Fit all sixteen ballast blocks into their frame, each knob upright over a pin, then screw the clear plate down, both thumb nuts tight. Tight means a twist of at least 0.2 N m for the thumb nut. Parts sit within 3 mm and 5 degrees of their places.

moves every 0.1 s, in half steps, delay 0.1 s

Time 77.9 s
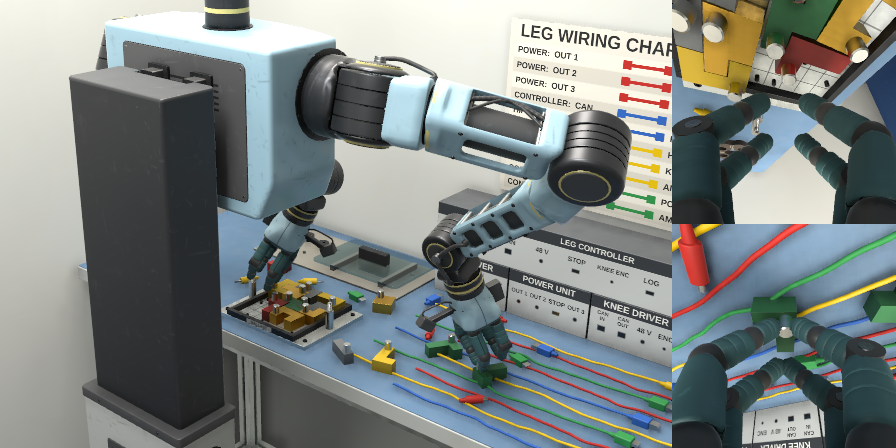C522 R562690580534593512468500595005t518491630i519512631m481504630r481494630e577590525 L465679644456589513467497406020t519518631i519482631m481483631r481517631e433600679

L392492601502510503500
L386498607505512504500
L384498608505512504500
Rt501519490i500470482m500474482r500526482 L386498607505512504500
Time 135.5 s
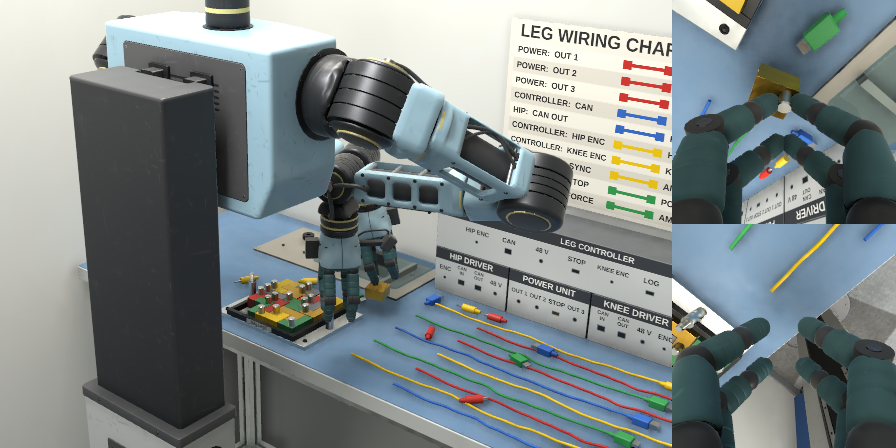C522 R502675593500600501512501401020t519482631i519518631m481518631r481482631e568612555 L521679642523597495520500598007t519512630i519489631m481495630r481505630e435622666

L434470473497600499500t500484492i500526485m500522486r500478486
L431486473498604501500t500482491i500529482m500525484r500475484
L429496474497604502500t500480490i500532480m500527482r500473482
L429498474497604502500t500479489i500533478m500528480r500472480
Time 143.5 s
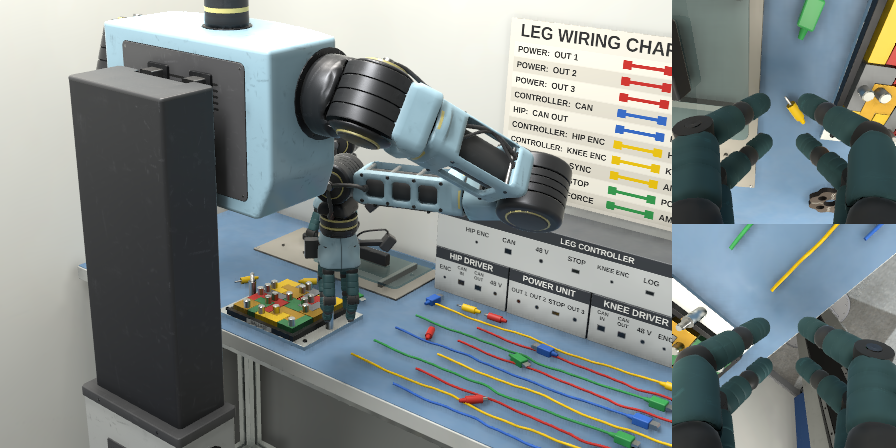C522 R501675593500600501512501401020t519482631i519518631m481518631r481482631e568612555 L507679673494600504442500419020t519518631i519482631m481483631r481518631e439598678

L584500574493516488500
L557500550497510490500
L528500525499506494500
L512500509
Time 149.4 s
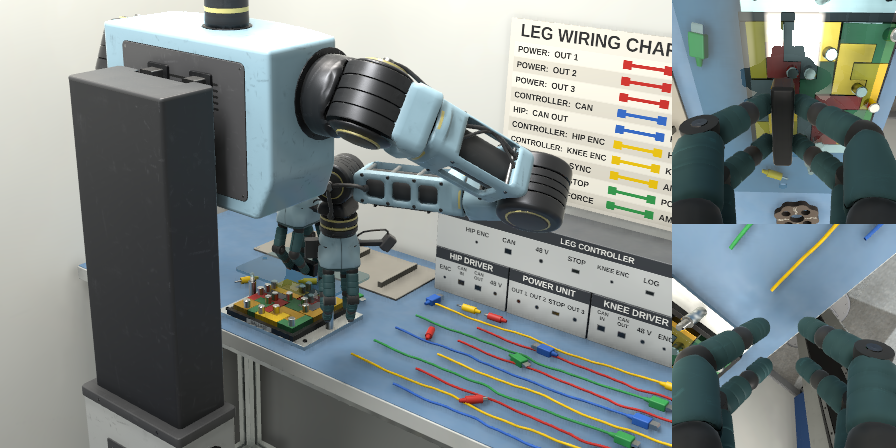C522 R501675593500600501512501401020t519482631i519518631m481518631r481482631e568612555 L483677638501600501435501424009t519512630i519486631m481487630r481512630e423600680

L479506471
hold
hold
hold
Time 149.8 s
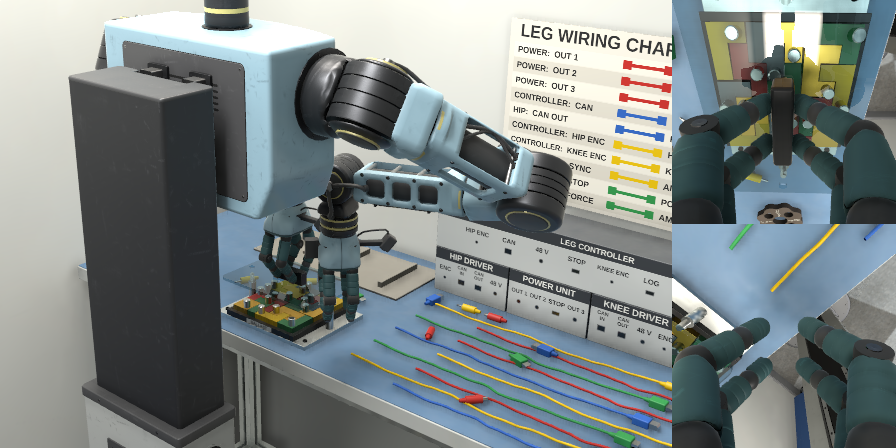C522 R502675593500600501512501401020t519482631i519518631m481518631r481482631e568612555 L480678635500600500435501424009t519512630i519486631m481487630r481512630e423601680

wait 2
L498502497502500499500
L498508497503500498500t500475486i500539472m500537474
L498508497
L496508498
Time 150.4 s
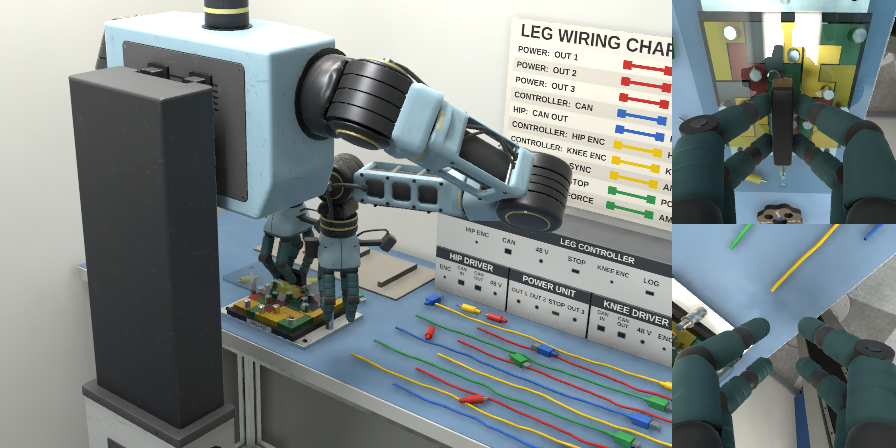C522 R502675593500600501512501401020t519482631i519518631m481518631r481482631e568612555 L480679635501600502435502424009t519512630i519487631m481487630r481512630e424601680

L498506497
L499508498
L499510498
L499512498
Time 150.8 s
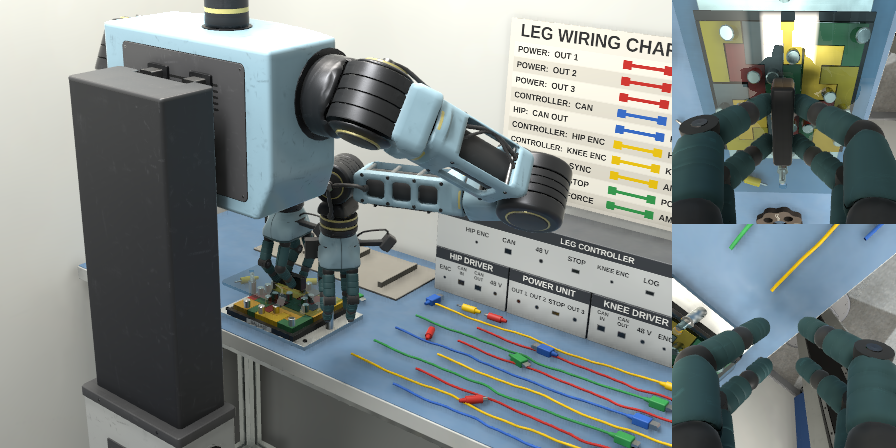C522 R501675593500600501512501401020t519482631i519518631m481518631r481482631e568612555 L480681635501600502435502424009t519512630i519487631m481487630r481512630e424602680

L499512498
L499512498
L499508498
L499504498
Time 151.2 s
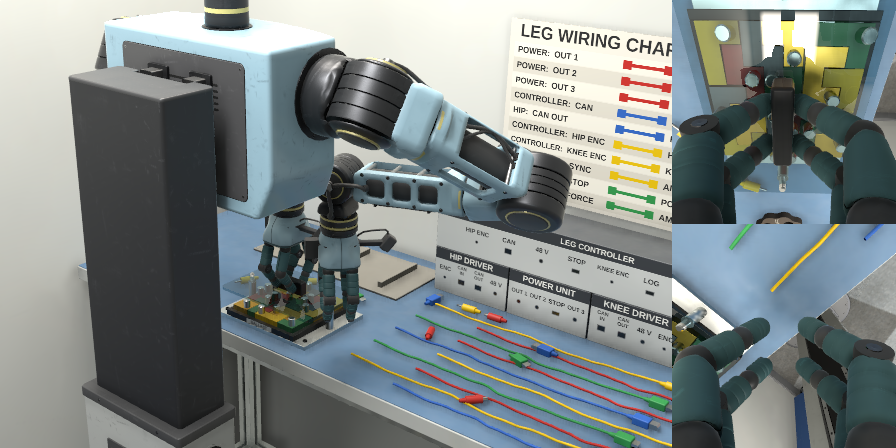C522 R502675593500600501512501401020t519482631i519518631m481518631r481482631e568612555 L480683635501600502435502424009t519512630i519487631m481487630r481512630e424603679

hold
L499500498
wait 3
Lt500487495i500522489m500521490r500480490
Lt500501500i500501500m500501500r500501500
Lt500502500i500498500m500498500r500502500
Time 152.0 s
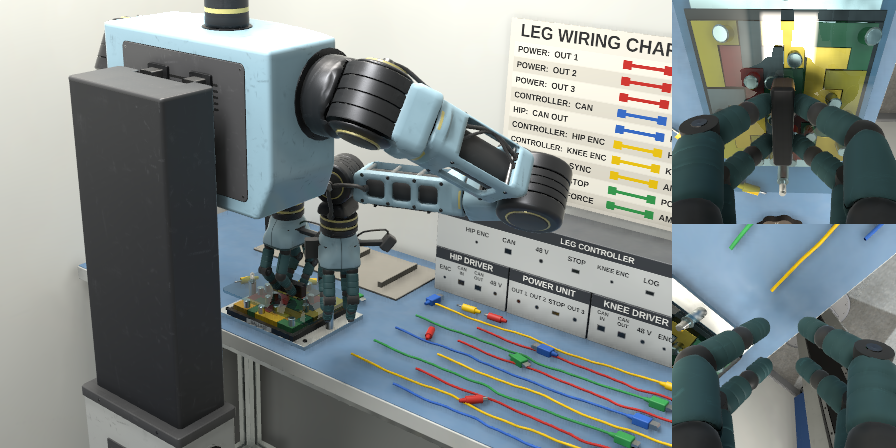C522 R502675593500600501512501401020t519482631i519518631m481518631r481482631e568612555 L480684635501600502435502424012t519514631i519485631m481485631r481514631e424603679

Lt500504500i500496500m500496500r500504500
Li500496500m500496500r500503500
hold
Lt500503500r500503500
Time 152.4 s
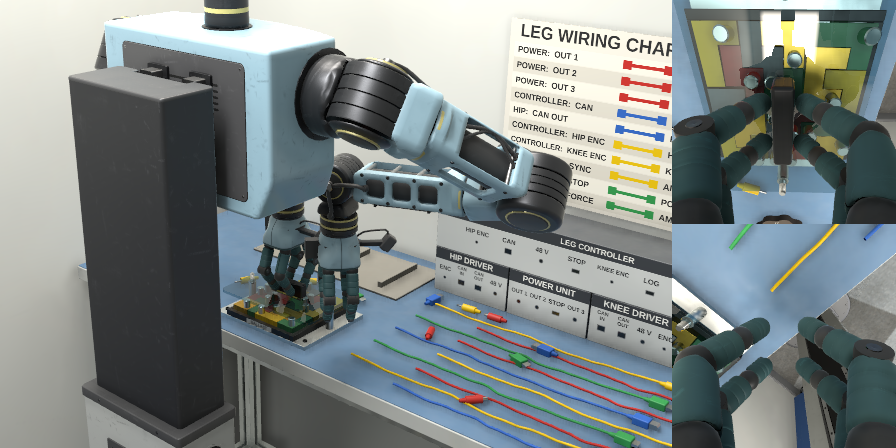C522 R502675593500600501512501401020t519482631i519518631m481518631r481482631e568612555 L480684635501600502435502424020t519517631i519481631m481481631r481517631e424603679

L499498498i500499500
L499488498i500499500m500499500r500502500
L497476499t500501500
L500464504t500501500r500501500
L503458517500496500500
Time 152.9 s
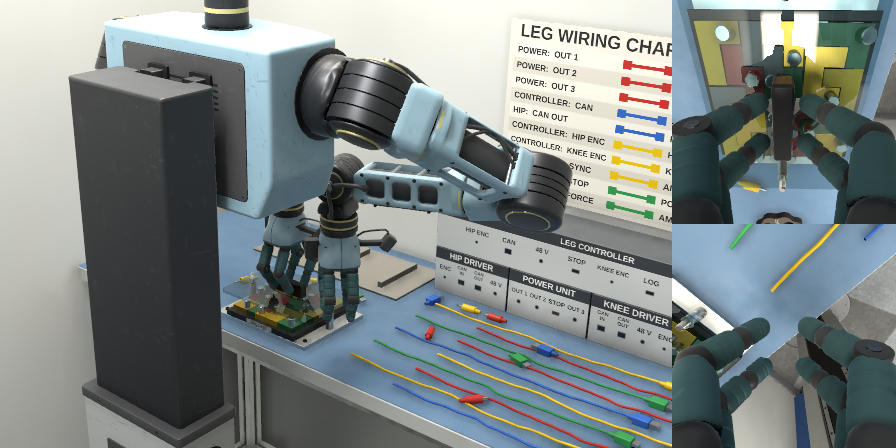C522 R502675593500600501512501401020t519482631i519518631m481518631r481482631e568612555 L480680635501600502435502424023t519519631i519480631m481480631r481519631e423602680

L507468544500490500500
L512482576500482500500
L519494605500476500500
L522498626498472501500
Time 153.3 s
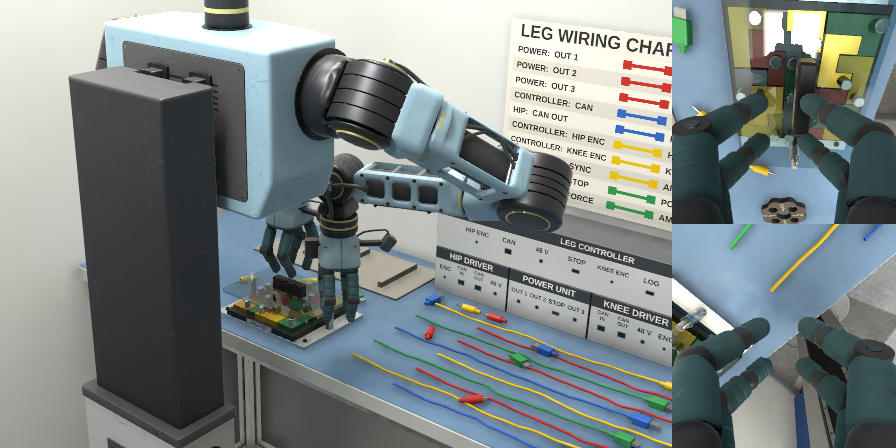C522 R502675593500600501512501401020t519482631i519518631m481518631r481482631e568612555 L482676647501600502443502418023t519520631i519480631m481480631r481520631e419597681

L525498636498470501500
L524498638501468502500
L525498636500468500500
L525500636502468499500
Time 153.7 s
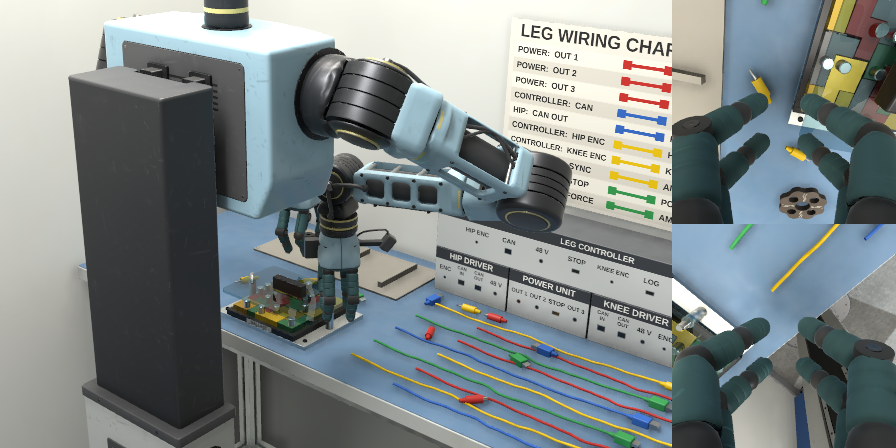C522 R501675593500600501512501401020t519482631i519518631m481518631r481482631e568612555 L487676671500600500460500408024t519520631i519480631m481480631r481520631e417594682

L525506636502468499500
L525518636502468499500
L525538631500470500500
L523554621503472501500
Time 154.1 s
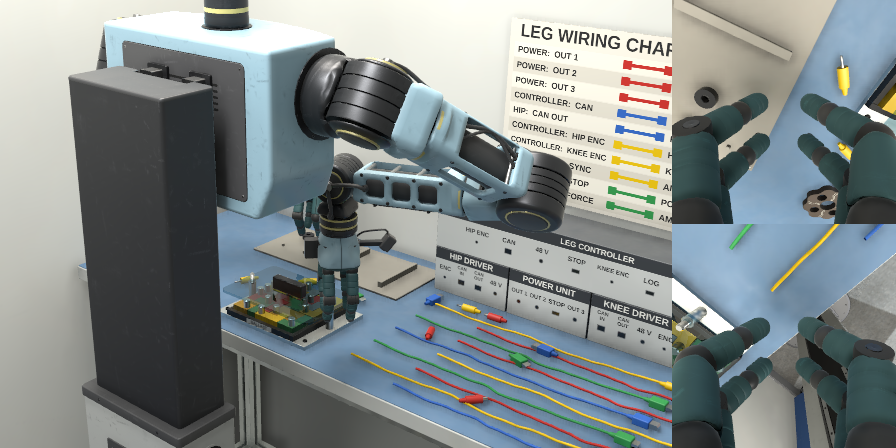C522 R501675593500600501512501401020t519482631i519518631m481518631r481482631e568612555 L492678693500600499476499403024t519520631i519480631m481480631r481520631e423596682

L518554591503478501500
L512542560504486500500
L505524529503492498500
hold
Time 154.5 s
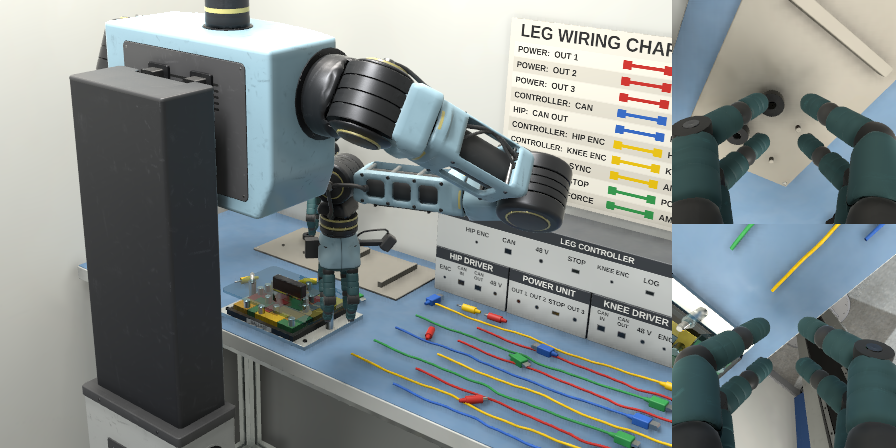C522 R502675593500600501512501401020t519482631i519518631m481518631r481482631e568612555 L495687710499600499489499401024t519520631i519480631m481480631r481520631e433601679

hold
hold
hold
hold
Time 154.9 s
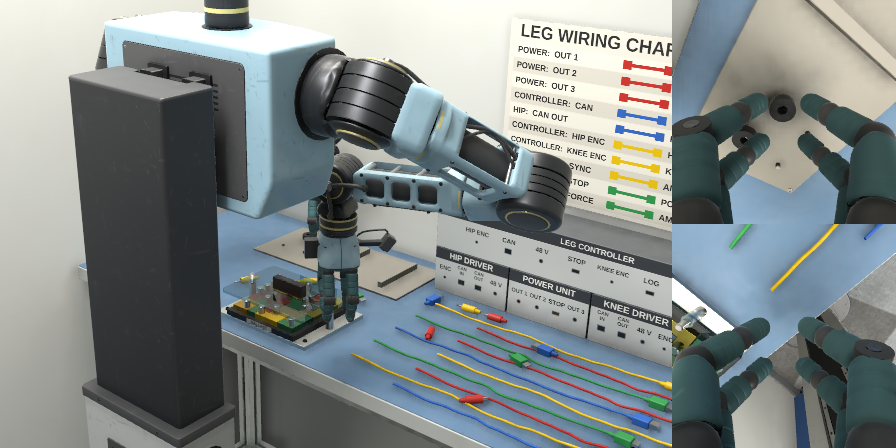C522 R501675593500600501512501401020t519482631i519518631m481518631r481482631e568612555 L495688710500600500490500401024t519520631i519480631m481480631r481520631e433601679

L499498498
R511500498500506500500 L499502498t500498500i500504499m500504499r500497499
R529498497500516500500 L497508499500502500500t500490497i500516494m500515495r500485495
R561498497500534500500 L499518498t500497499i500506498m500505499r500495499
R596500498500552500500 L499524498t500490496i500516493m500516494r500484494
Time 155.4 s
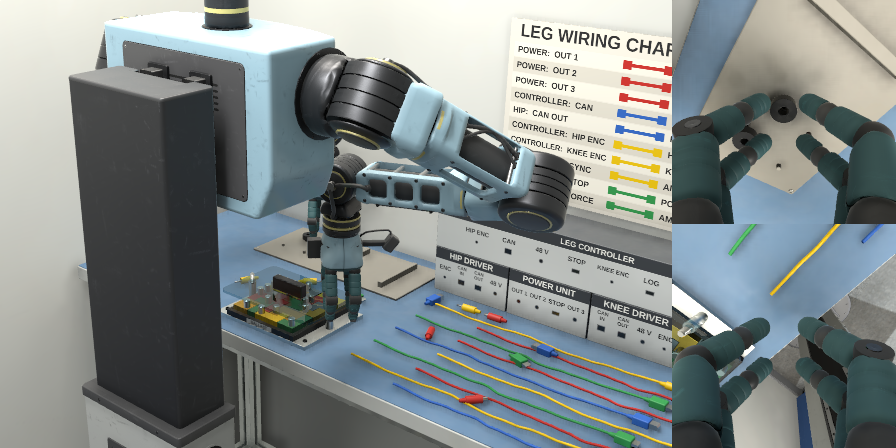C522 R506675593500600500502500400020t519482631i519518631m481518631r481482631e570610551 L495689710500600500489500401008t519514629i519490628m481489628r481511628e433602678

R608500496500558500500 L501526497t500499501i500501501m500501501r500499501
R593500497502550499500 L499522498t500493498i500509497m500510496r500491497
R561500497502534499500 L499514498t500506503i500489505m500491504r500509504
Li500490504
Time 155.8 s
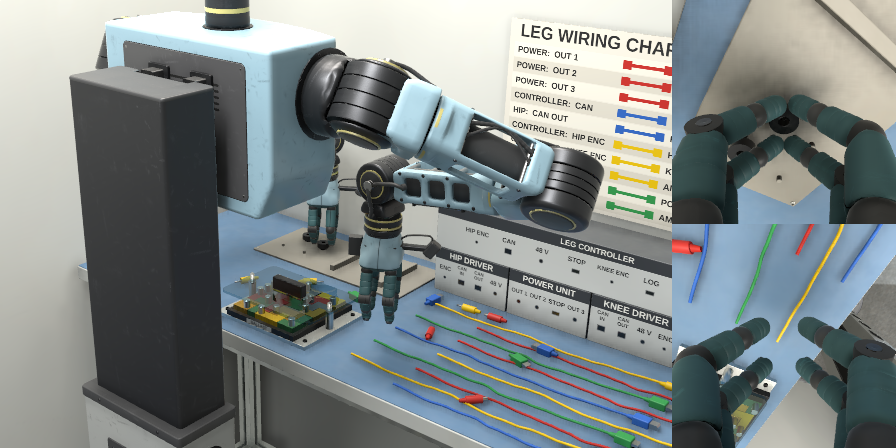C522 R522675592499600501474501404020t519482631i519518631m481518631r481482631e574604537 L495693710500600500489500401000t519510628i519495627m481494628r481507628e435604677

hold
R499498498 L497500499
hold
hold
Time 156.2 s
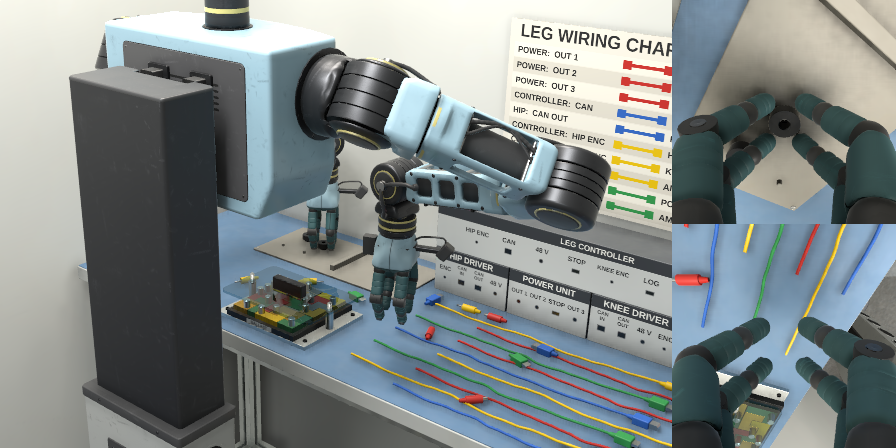C522 R524675592500600501469501405020t519482631i519518631m481518631r481482631e574603536 L495694711500600500489500401015t519516631i519485631m481485631r481515631e435604677

R508500491500504500500 Lt500495500i500505500m500505500r500495500
R519500485500510500500
R526500481500514500500 Lt500495500i500505500m500505500r500495500
R525500479500514500500 Lt500495500i500505500m500505500r500495500
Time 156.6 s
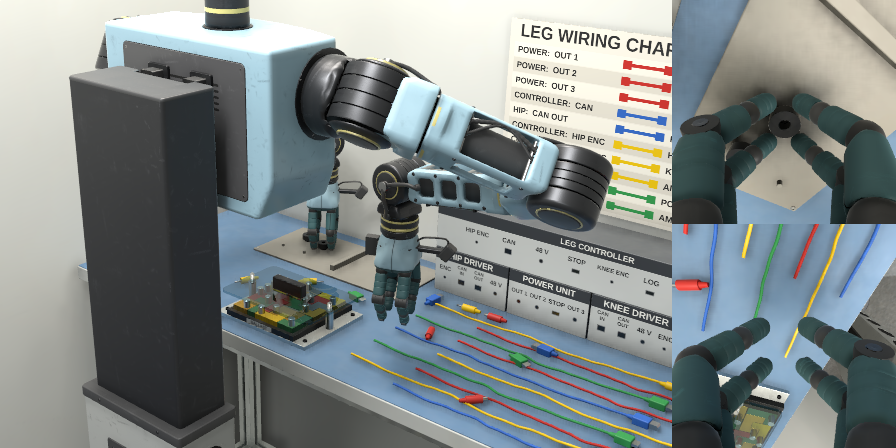C522 R527675590500600501465501406020t519482631i519518631m481518631r481482631e574602532 L495694710500600500489500401007t519511631i519489631m481489631r481511631e435604677

R517500486499510498500 Lt500495500i500505500m500505500r500495500
Lt500495500i500505500m500505500r500495500
Lt500499500i500501500m500502500r500499500
R497498499500500500500 Lt500489495i500516492m500517492r500484492
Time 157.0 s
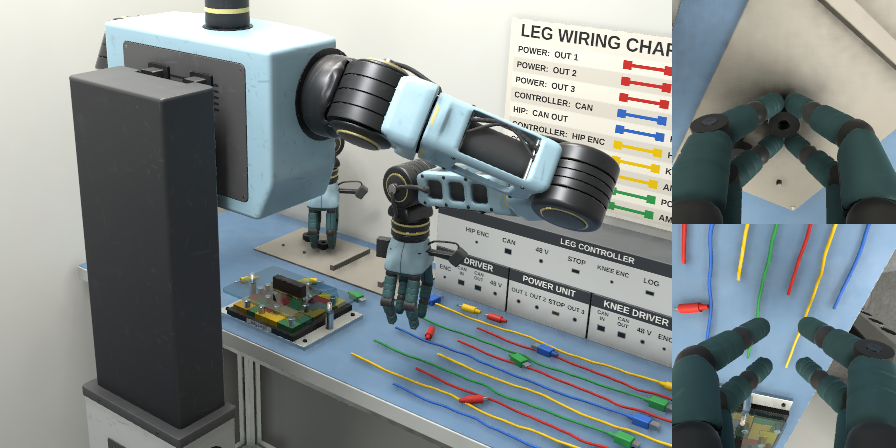C522 R529675589500600501461501408020t519482631i519518631m481518631r481482631e574601530 L495694710500600500489500401000t519507631i519492632m481493632r481508632e435604677

Lt500479488i500530480m500531480r500470480
Lt500474482i500538470m500538469r500462470
Lt500475483m500536470
Li500536471r500464471
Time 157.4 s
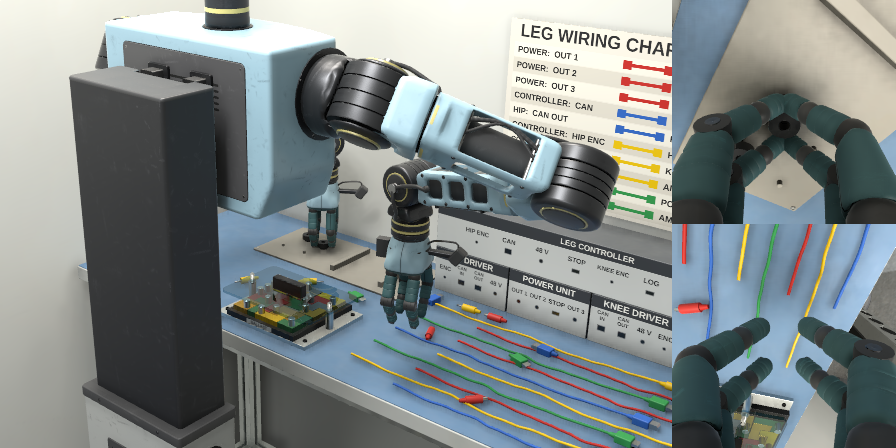C522 R529675589500600501461501408020t519482631i519518631m481518631r481482631e574601530 L495694710500600500489500401000t519504630i519495630m481496631r481505630e435604677

hold
hold
L499496498
L499492498
L499484498
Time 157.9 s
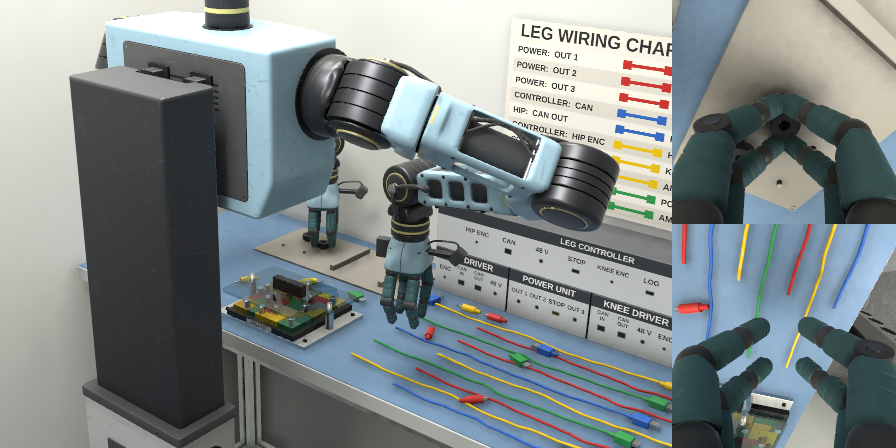C522 R529675589500600501461501408020t519482631i519518631m481518631r481482631e574601530 L495694710500600500489500401000t519504629i519495630m481496630r481505630e435604677

L499478494
L499472482
L500464463
L501446433
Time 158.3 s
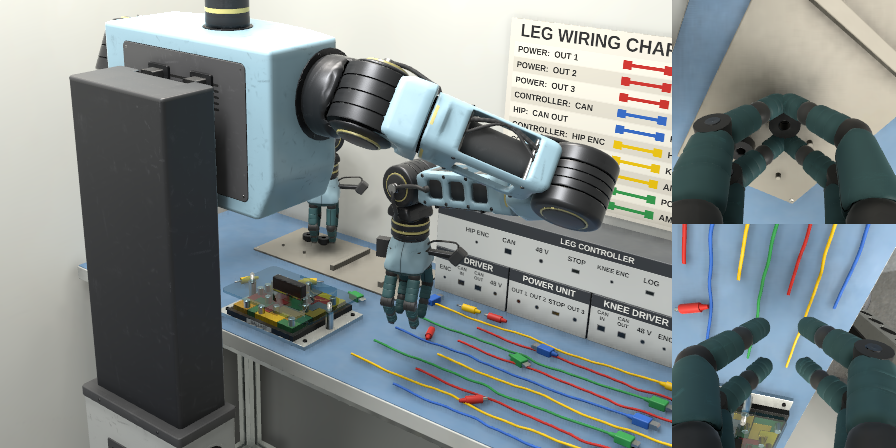C522 R529675589500600501461501408020t519482631i519518631m481518631r481482631e574601530 L495689708500600500489500401000t519504629i519495630m481496630r481505630e432601679

L503432401
L504428378
L504440366e478472510
Re503494505 L505460364
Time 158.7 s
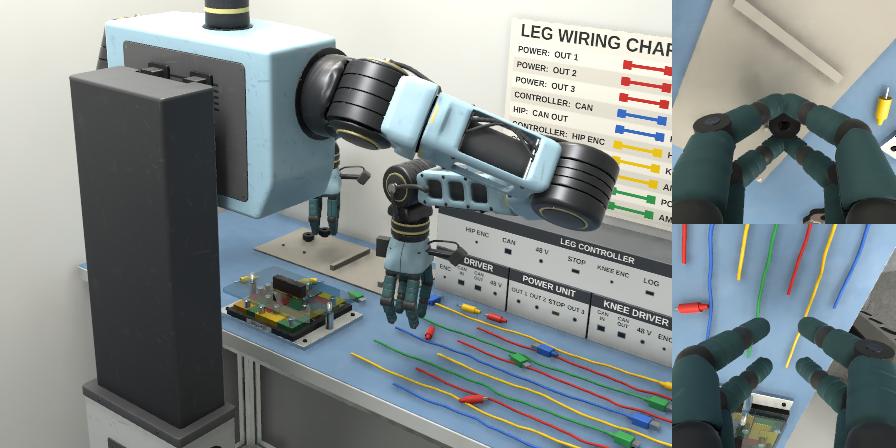C522 R529675589500600501461501408020t519482631i519518631m481518631r481482631e574601530 L496679692500600501489501401000t519504629i519495630m481496630r481505630e424596682

L505480364
L505494361
L505500361
L505500361
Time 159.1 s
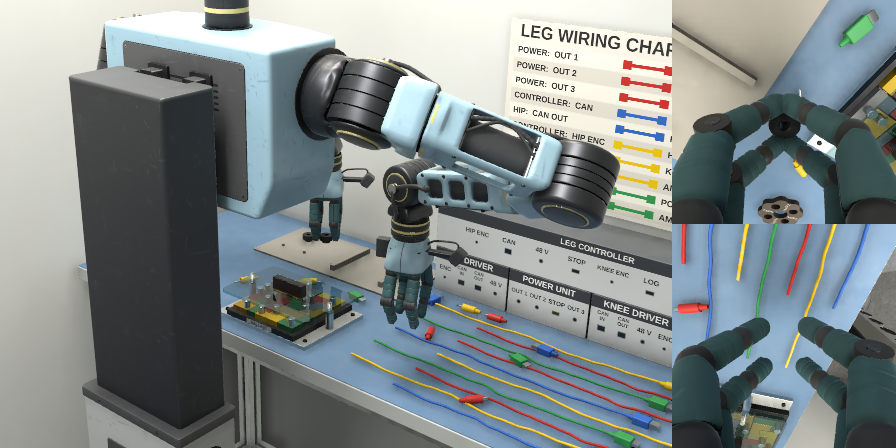C522 R529675589500600501461501408020t519482631i519518631m481518631r481482631e575600530 L497675667500600501489501401000t519504629i519495630m481496630r481505630e426596681

L505498361
L505498361
L505500364
L503506369
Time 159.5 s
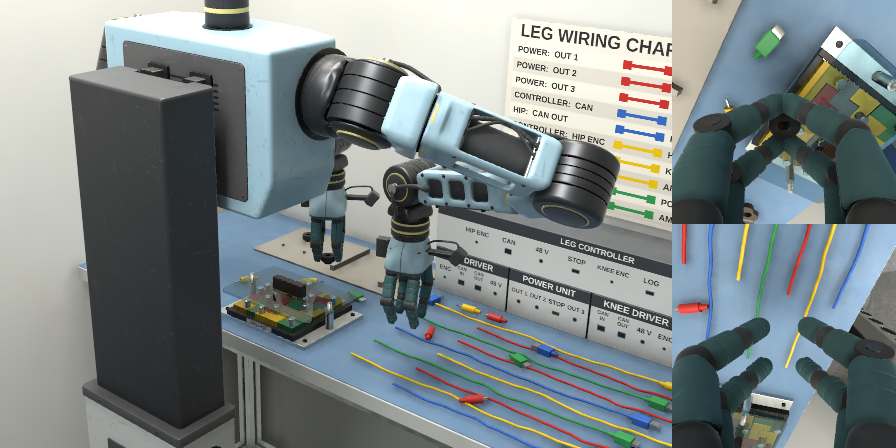C522 R529675589500600501461501408020t519482631i519518631m481518631r481482631e575600530 L498675639500600500489500401000t519504629i519495630m481496630r481505630e435601678

L504512378
L503518404
L501522433
L499516466
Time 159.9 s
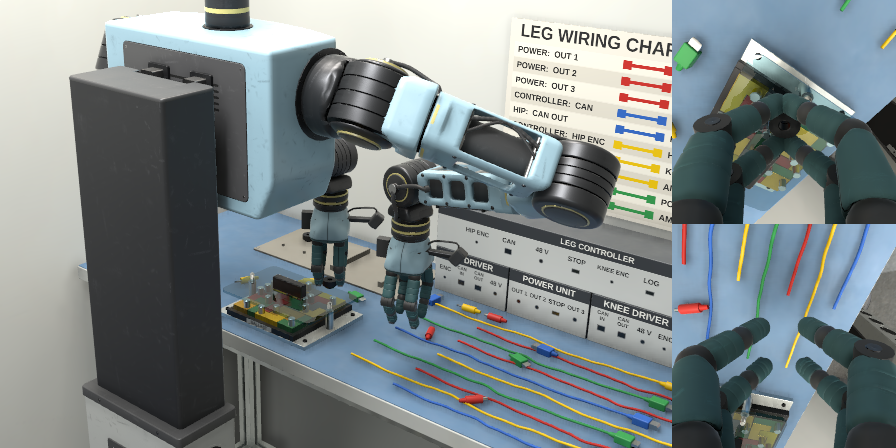C522 R529675588500600501461501408020t519482631i519518631m481518631r481482631e575600530 L499678622500600500489500401000t519504629i519495630m481496630r481505630e445606673

hold
hold
hold
hold
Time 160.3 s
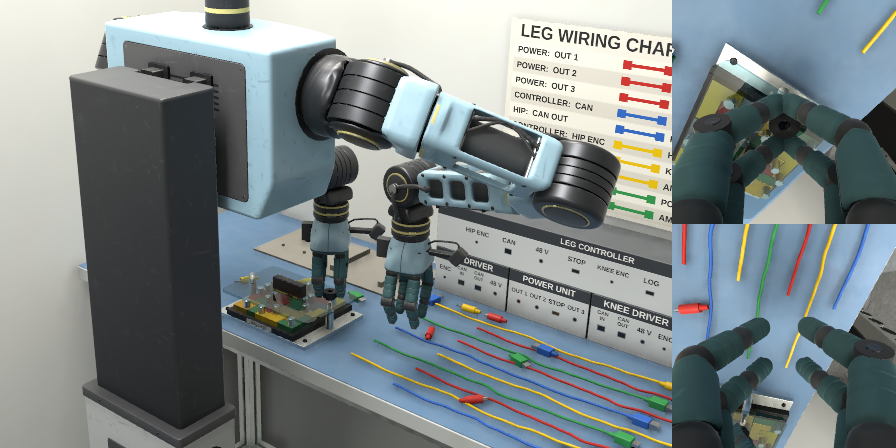C522 R529675589500600501461501408020t519482631i519518631m481518631r481482631e575600530 L499679619500600500489500401000t519504629i519495630m481496630r481505630e446607672

L497504499
L497508499
L497512499
L497512499
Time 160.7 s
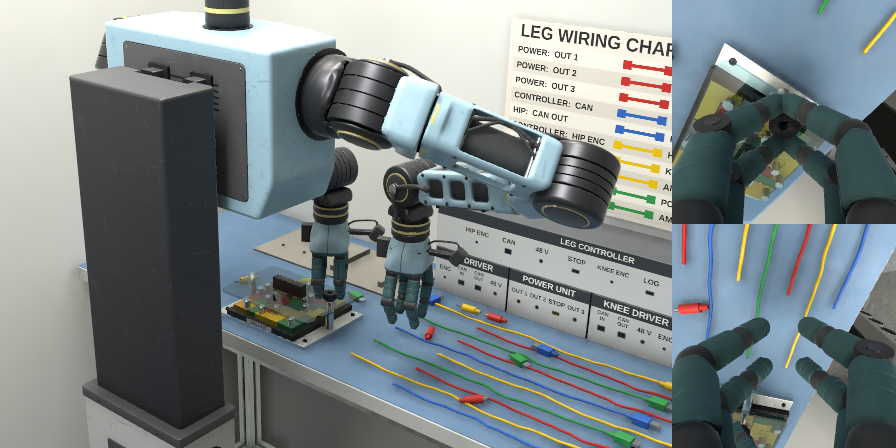C522 R529675588500600501461501408020t519482631i519518631m481518631r481482631e575600530 L499681619500600500489500401000t519504629i519495630m481496630r481505630e446608672

L497514499
L497512499500506500500
L497508499500544500500
L499504498499586498500
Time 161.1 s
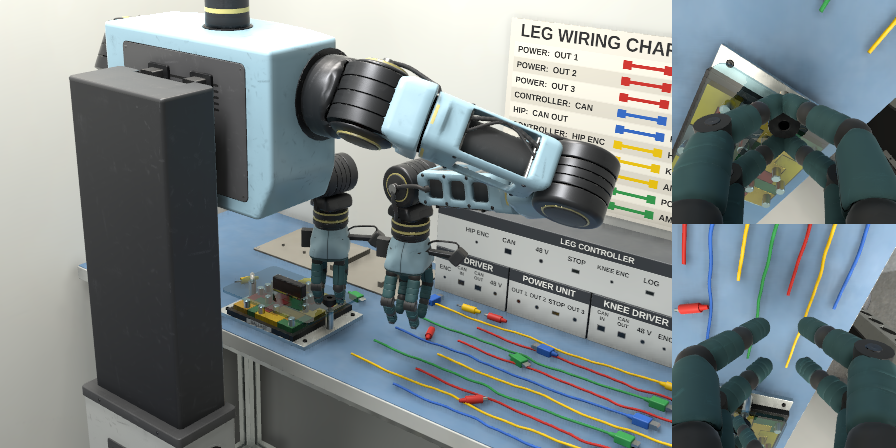C522 R529675589500600501461501408020t519482631i519518631m481518631r481482631e575600530 L498683619500600500474500403000t519504629i519495630m481496630r481505630e446608671

L499502498499616498500
L497502499500618500500
L497502499500584500500
L499502498500542500500
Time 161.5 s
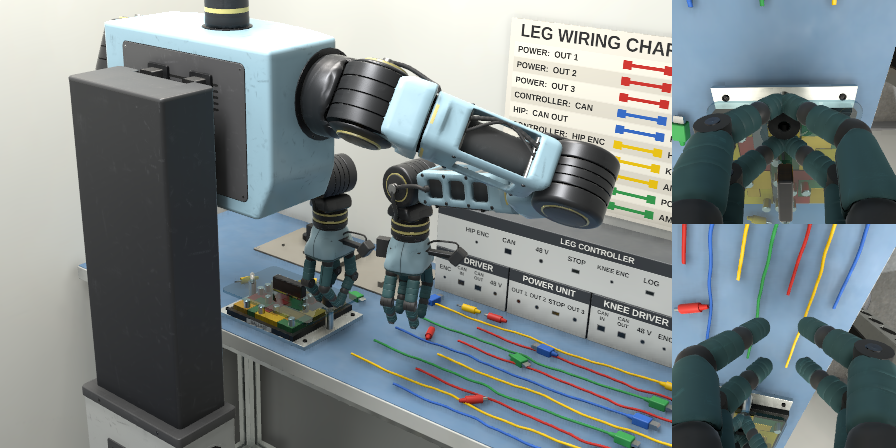C522 R529675588500600501461501408020t519482631i519518631m481518631r481482631e575600530 L498683620500600500423500436000t519504629i519495630m481496630r481505630e450602672

hold
hold
L497500499500500500500
Lt499477485i500536472m500535472r500464472
Lt499484490i500527481m500526481r500473481
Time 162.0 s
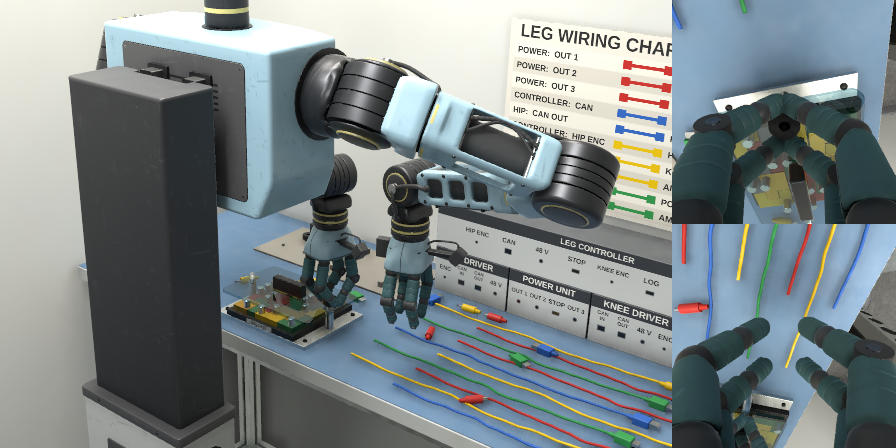C522 R529675589500600501461501408020t519482631i519518631m481518631r481482631e575600530 L498683620500600500421500439000t519504629i519495630m481496630r481505630e450602672

L497502499500498500500t500500498i500507495m500506495r500493495
Lt500511501i500491500m500490500r500509500
L497500499500500500500t500511502i500489501m500489501r500510501
hold
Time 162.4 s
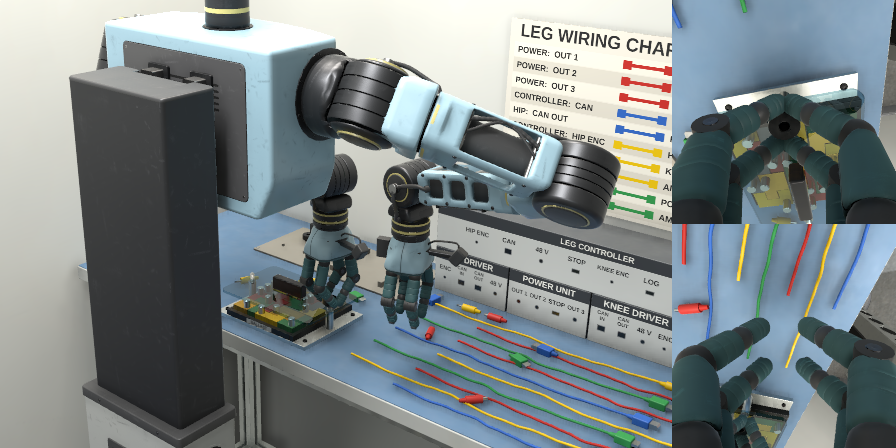C522 R529675588500600501461501408020t519482631i519518631m481518631r481482631e575600530 L498683619500600500421500438002t519510630i519492630m481492630r481508630e450602672

L499496498m500494501
L497486499
L498476504i500499500
L494466522500496500500r500501500
